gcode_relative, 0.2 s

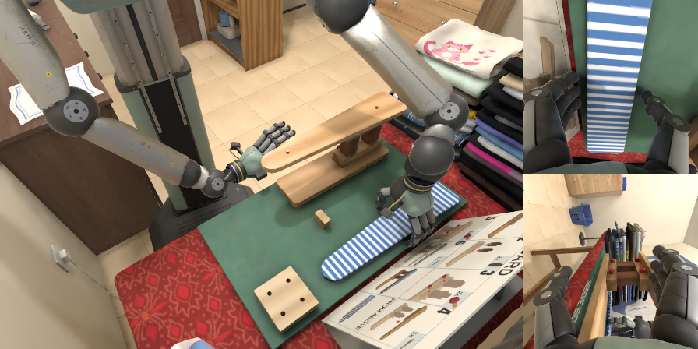R 275 271 61, -18 98 -5, -1 5 100, 119, tips 0 -69 145, 23 67 147, 0 67 147, -23 67 147. L 606 412 39, 0 0 -100, -99 -16 0, 92, tips 0 56 145, 23 -54 147, 0 -54 147, -23 -54 147. Camera 868 -22 730, -61 22 -76, 41 91 -6

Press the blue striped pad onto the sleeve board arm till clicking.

T1 G91 G1 X0.0 Y0.0 Z0.0 A0.0 B0.0 C0.0 S119.1
T2 G91 G1 X-0.4 Y-0.5 Z-4.0 A0.0 B0.0 C0.0 S92.0
